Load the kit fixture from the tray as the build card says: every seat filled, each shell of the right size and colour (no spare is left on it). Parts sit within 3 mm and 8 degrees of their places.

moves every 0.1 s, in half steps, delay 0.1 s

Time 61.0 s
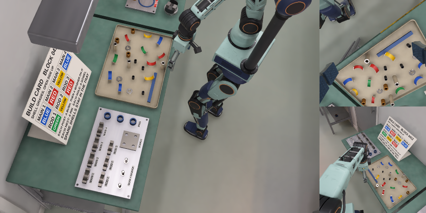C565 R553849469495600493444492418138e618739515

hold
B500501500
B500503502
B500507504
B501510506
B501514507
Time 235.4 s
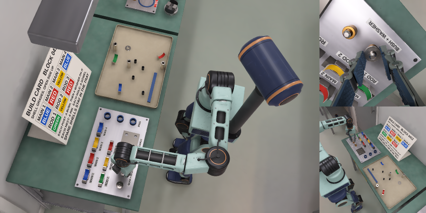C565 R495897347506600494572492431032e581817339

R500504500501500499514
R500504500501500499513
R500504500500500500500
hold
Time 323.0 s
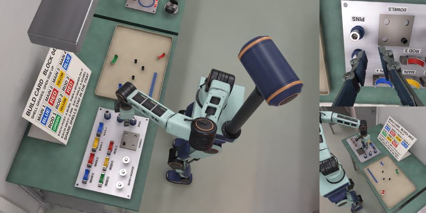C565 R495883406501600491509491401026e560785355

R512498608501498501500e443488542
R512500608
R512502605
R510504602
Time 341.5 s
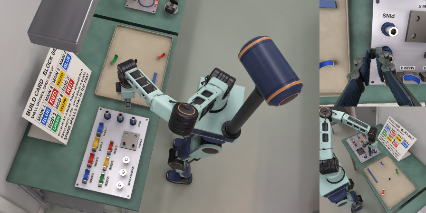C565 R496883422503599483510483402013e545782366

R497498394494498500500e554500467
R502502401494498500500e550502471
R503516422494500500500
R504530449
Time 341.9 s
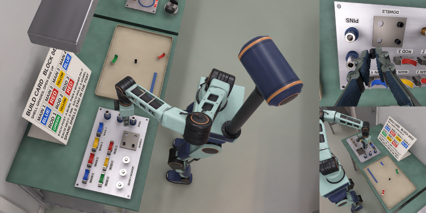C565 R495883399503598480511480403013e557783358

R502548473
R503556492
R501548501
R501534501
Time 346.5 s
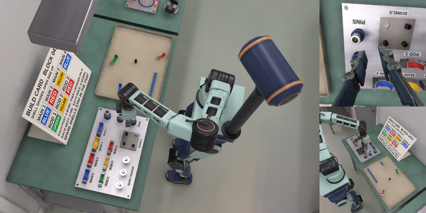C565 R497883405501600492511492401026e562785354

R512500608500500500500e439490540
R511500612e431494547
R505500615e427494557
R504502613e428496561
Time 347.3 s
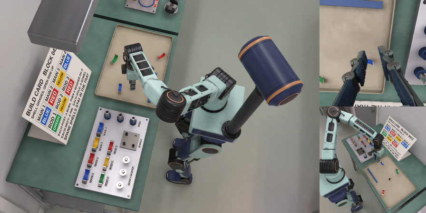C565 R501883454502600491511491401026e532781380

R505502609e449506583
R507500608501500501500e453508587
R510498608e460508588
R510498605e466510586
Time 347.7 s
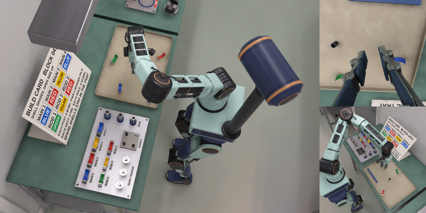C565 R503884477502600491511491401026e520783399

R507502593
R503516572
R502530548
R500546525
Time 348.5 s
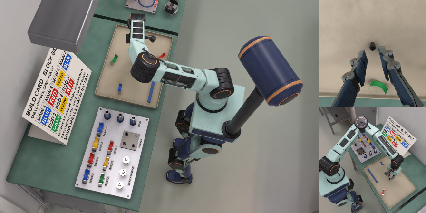C565 R504896501502600491511491401026e511791422

hold
R500500500
hold
R500502500500500500504
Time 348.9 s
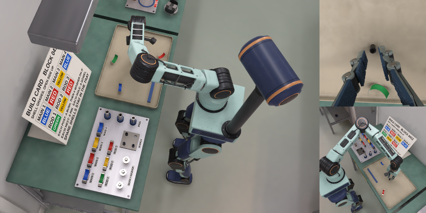C565 R504899501501600492511492401026e510792422

R500512500
R503524500
R501526499500500500497
R503520497
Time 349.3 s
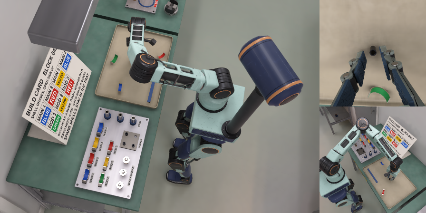C565 R505902501501600492510491401030e510793422

R503512497
R501508499
R500506500
hold
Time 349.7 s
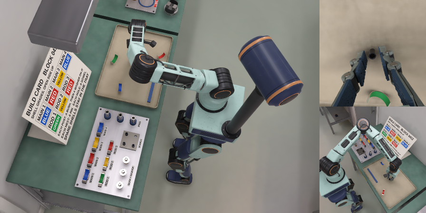C565 R505905501501600492511492401027e509795423

R500500500
hold
R500498500500500500473
R500500500
hold
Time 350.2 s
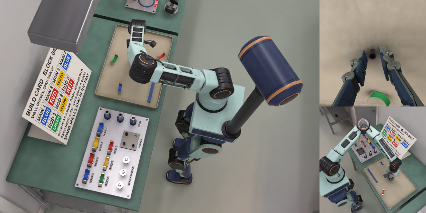C565 R505905501501600492511492401023e509795423

hold
hold
hold
R500498500
R500490500
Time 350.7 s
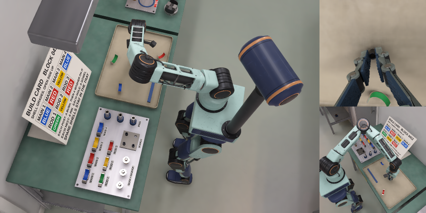C565 R505905501501600492511492401013e509795423

R499478501e503494494
R500466500e506488492
R500458500e509480489
R501462499
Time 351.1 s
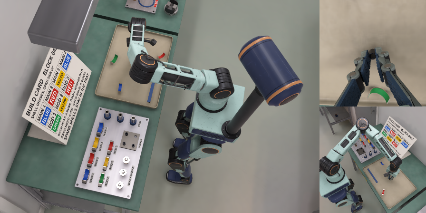C565 R505900501501600492511492401013e510793422

R501474499
R501488499
hold
hold
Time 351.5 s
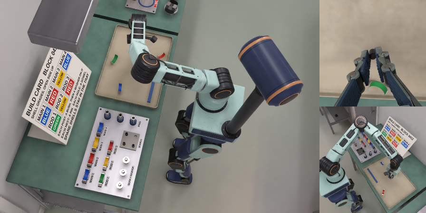C565 R505894500501600492511492401013e511790420

R499500501
R499498501
R500486500
R501470499
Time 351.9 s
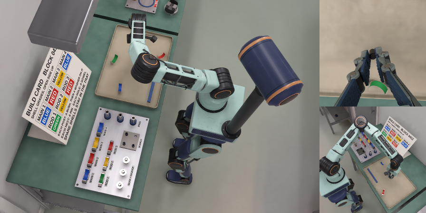C565 R505894501501600492510492401013e511790421

R503456494
R503450483
R509460461497500500500
R515476435
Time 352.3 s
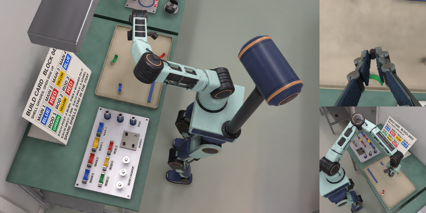C565 R506884498501600492511492401013e514785418

R520492417496500499500
R520498403e531486420
R519500396496500499500
R516500393494500497500
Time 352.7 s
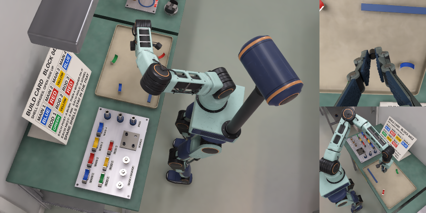C565 R510883479501599490510490401013e520780403

R513502390494500497500
R512502388494500497500
R510502387494500500500e562494420
R510500393494500500500e565498426
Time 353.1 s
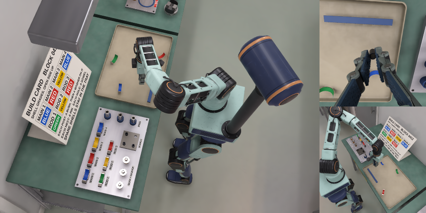C565 R512883455502599487510487401013e532777384

R506500391
R500500388494500497500
R498500388493500498500
R493498390
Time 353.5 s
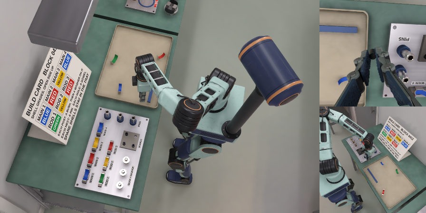C565 R513883431502599484510484402013e548777368

R492498388494500500500e573508454
R490500390494500500500e564512463
R485502398494500500500e553510471
R480504408494500500500e539510479
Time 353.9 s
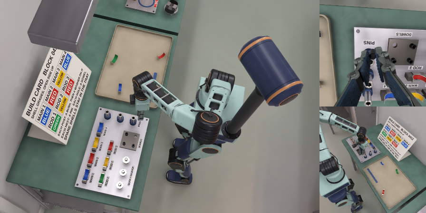C565 R511883407502598481510481402013e564778357

R484516429e520514486
R489532452e504520487
R492550474497500500500e486524488
R496560490e476526493
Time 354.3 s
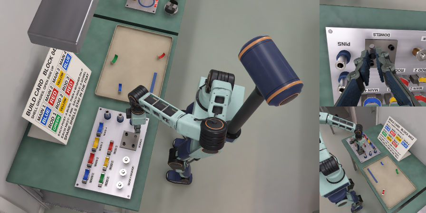C565 R508887393503598480510479403013e570782353

R497552500e477526494
R499534501e485518496
R499516501e492510497
R497508500
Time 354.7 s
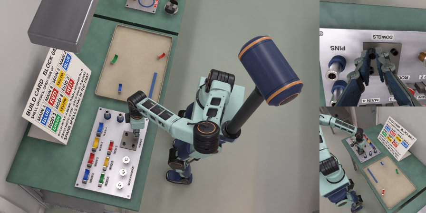C565 R508897393503598479510479403013e565787352

hold
hold
hold
R500504500
R500508500
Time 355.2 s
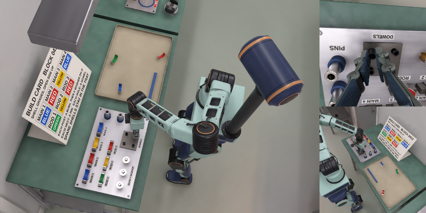C565 R507898392503598479510479403013e565788351

R501510501
R500508503
hold
R499502501501500501500
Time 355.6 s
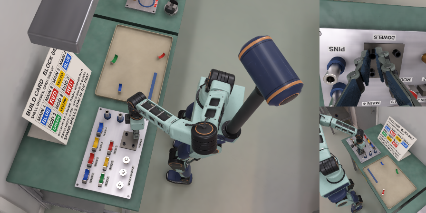C565 R507900393503598479510479403013e564788351

R500502500504500501500
R500502500507500502500
R500502497513500502500
R500504494516500502500
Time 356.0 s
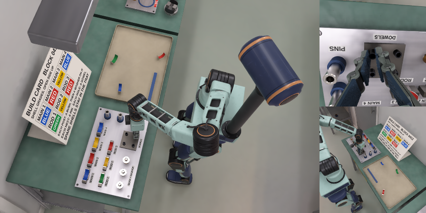C565 R507900393502598483510483402013e566789350

R500504494514500503500
R500504497508500503500
hold
hold
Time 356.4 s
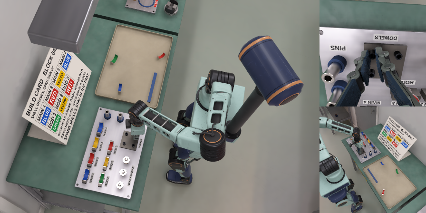C565 R507901392500600492510492401013e572793347

hold
R500502500
R500506500
hold
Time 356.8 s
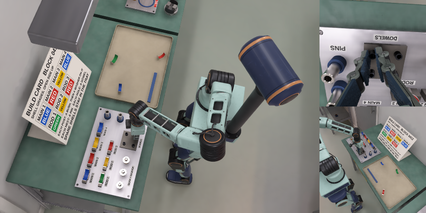C565 R507901392500600491510491401013e572793347

R500504500501500499500
hold
hold
R500502500500500500514
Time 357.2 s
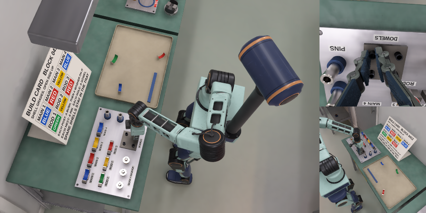C565 R507902392501600492510492401013e572793347

R500502500500500500513
hold
hold
hold
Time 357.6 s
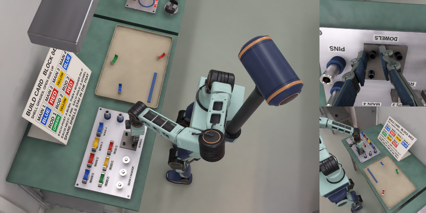C565 R507902392501600492510492401026e572793347

hold
R500488500
R500476500
R501456501e514482506
R500442503e518476507
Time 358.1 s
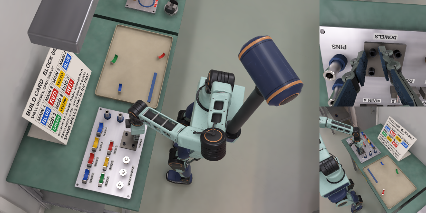C565 R507898392501600492510492401026e573792347

R498426507e520466512
R501420513e520460514
R508420531e512460519
R512420553e504458524
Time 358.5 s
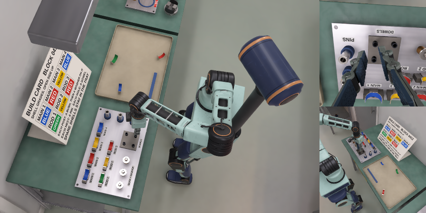C565 R508882394500600492510492401026e577785349

R513428571
R513440585
R513460594
R514480595
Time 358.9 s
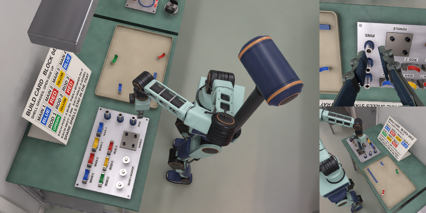C565 R511868410500600491510491401026e576775355

R514490598
R515494602
R515498594
R516500588
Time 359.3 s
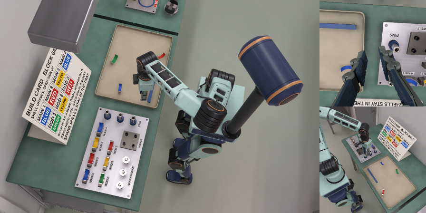C565 R514866431501600491510491401026e565769364

R514500572
R512500555
R508506534
R507514518
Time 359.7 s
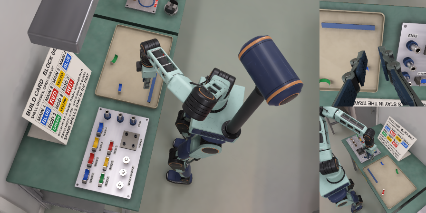C565 R517866446501600491510491401026e556765373

R504518507
R501518501
hold
R499504501
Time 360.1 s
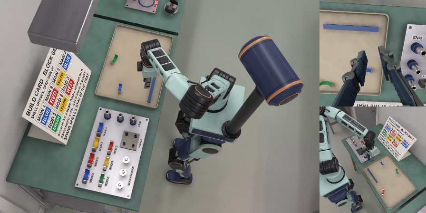C565 R518869447501600492510492401026e553765375

R500500500
hold
hold
hold
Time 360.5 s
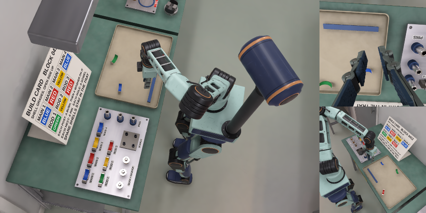C565 R518869447501600492510492401026e553765375

hold
hold
hold
hold
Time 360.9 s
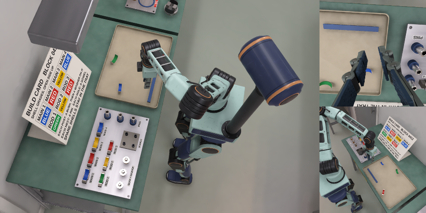C565 R518869447501600492510492401026e553765375

done
